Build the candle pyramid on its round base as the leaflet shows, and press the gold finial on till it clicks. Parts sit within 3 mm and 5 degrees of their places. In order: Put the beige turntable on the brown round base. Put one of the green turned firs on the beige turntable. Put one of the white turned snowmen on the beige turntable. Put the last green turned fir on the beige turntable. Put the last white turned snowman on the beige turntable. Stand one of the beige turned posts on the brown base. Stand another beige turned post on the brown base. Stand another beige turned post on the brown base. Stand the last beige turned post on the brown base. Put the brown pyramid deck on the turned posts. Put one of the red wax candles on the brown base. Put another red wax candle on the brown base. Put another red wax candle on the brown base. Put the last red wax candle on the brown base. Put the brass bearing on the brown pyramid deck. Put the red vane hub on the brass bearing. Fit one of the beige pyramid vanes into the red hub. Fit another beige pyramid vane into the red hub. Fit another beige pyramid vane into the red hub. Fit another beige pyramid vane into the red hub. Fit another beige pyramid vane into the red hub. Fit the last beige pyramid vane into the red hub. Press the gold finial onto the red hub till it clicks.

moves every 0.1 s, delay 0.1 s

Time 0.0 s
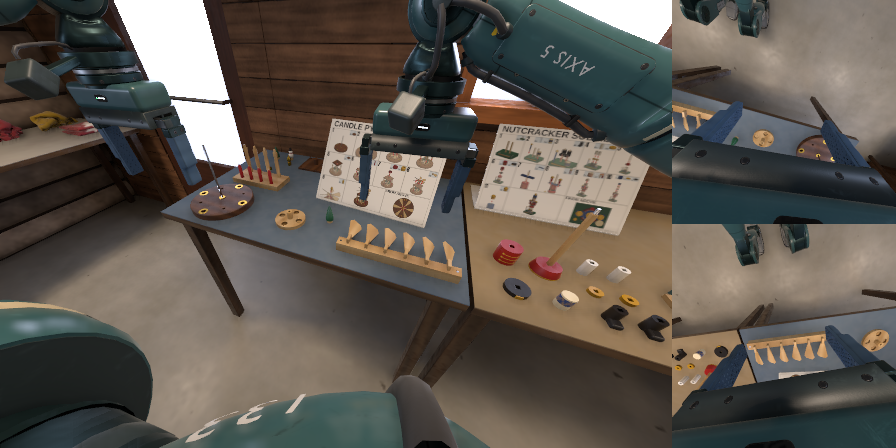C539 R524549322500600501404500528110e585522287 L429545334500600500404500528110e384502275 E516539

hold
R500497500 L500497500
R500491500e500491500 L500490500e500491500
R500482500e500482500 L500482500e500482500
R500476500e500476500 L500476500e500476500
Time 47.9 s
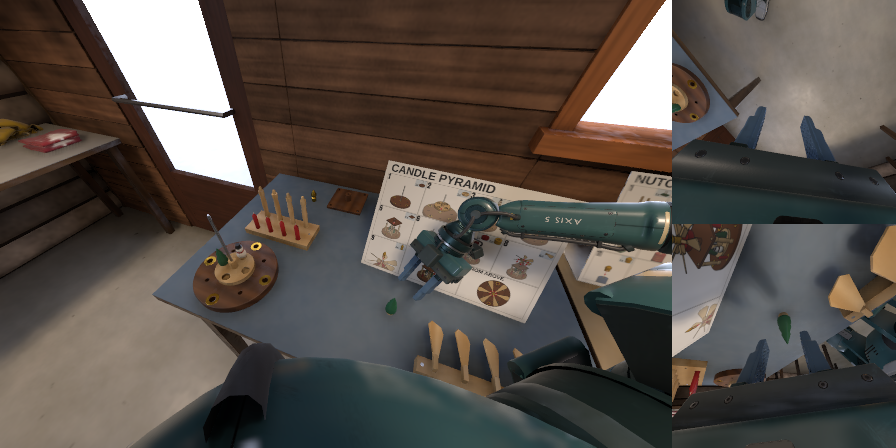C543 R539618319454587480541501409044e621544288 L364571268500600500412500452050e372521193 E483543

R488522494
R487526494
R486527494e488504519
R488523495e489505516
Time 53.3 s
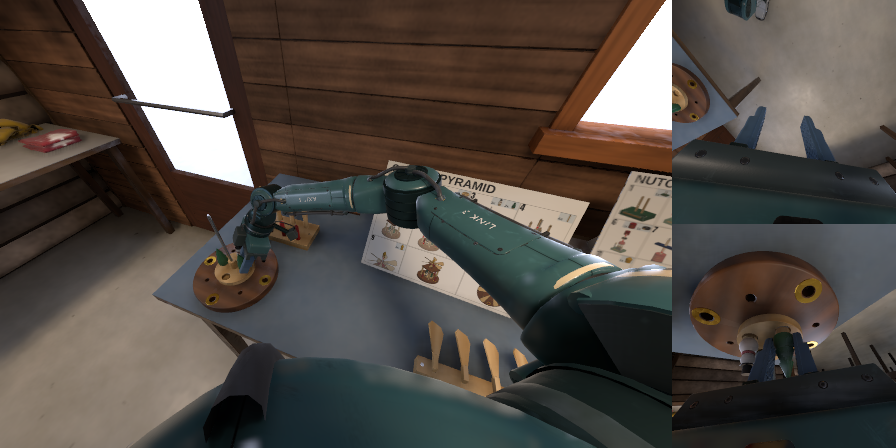C543 R436623339454586481541502409026e530556325 L364571268500600500412500452050e372521193 E483543

R500507500
hold
hold
hold
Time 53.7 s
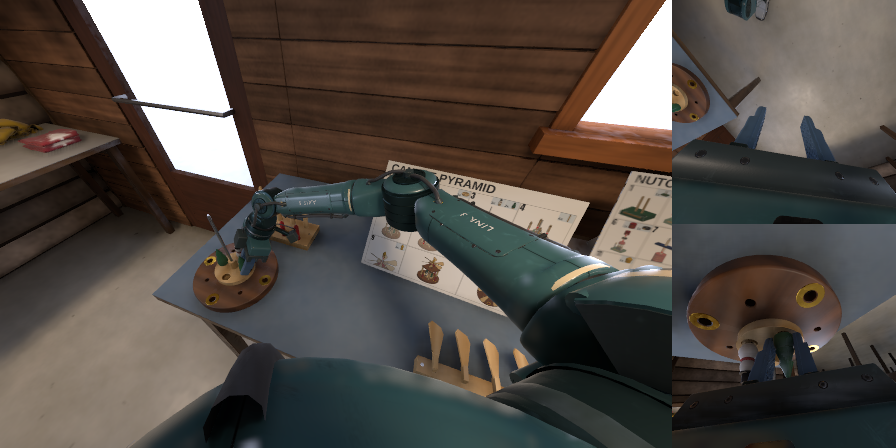C543 R436625339454586481540502409026e529557324 L364571268500600500412500452050e372521192 E483543

R500500500500500500515
R500500500500500500509
hold
hold
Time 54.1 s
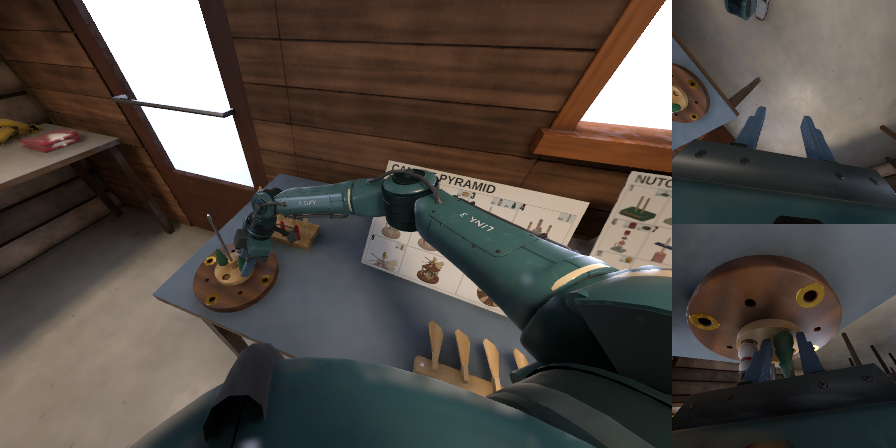C543 R436625339454586481540502409035e529557324 L364571268500600500412500452050e372521192 E483543

hold
hold
R505491502
R510482504
R514474506
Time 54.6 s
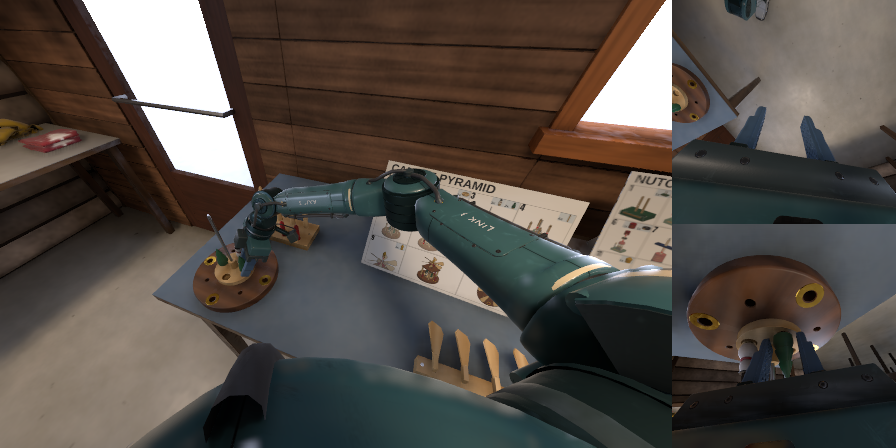C543 R437623340454587481541502409035e532555326 L364571268500600500412500452050e372521192 E483543

R516471506500500500505
R520471507
R525474507499501500500
R536477508498502500497
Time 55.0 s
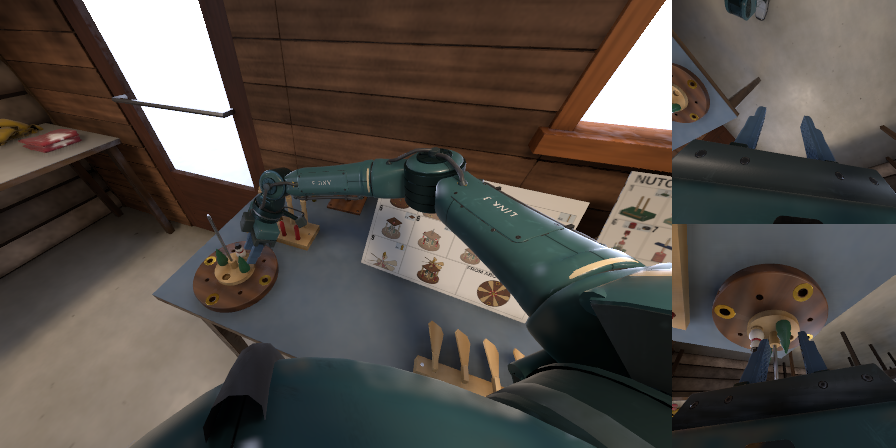C543 R445611342453587481540502408040e542548329 L364571268500600500412500452050e372521193 E483543

R546478508497503499500
R553478507497505499500
R555479507496507498500
R557480507495508498500
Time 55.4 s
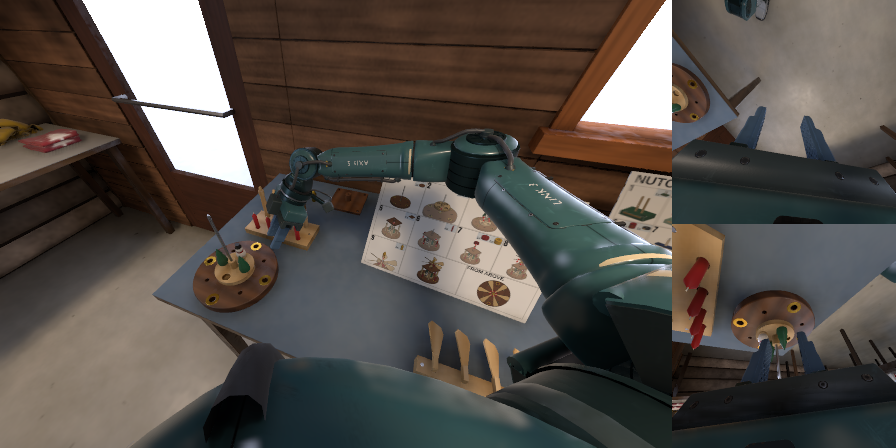C543 R465602345453586481534499406037e563542329 L364571268500600500412500452050e372521192 E483543

R556480507495508498500
R556480506494508498500
R555481506494509499500
R555481506493510499500
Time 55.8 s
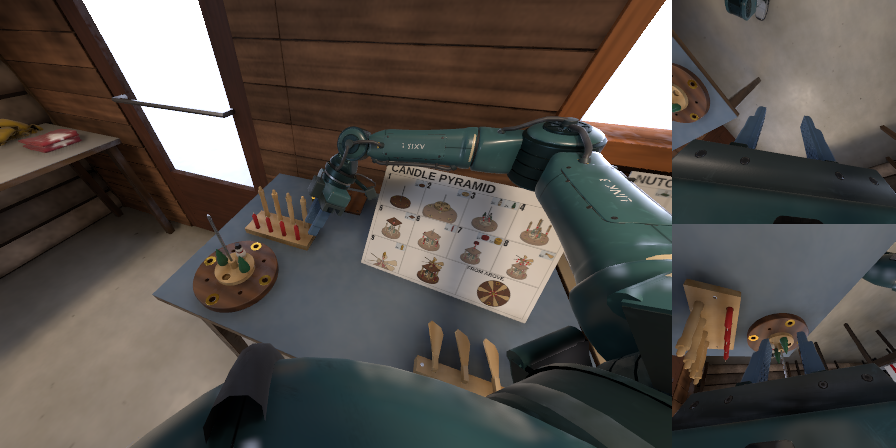C543 R488593348453586481523491403037e583538323 L364571268500600500412500452050e372521192 E483543

R555481507493510499500
R555480507493510499500
R555481506493510499500
R554481506493511499500
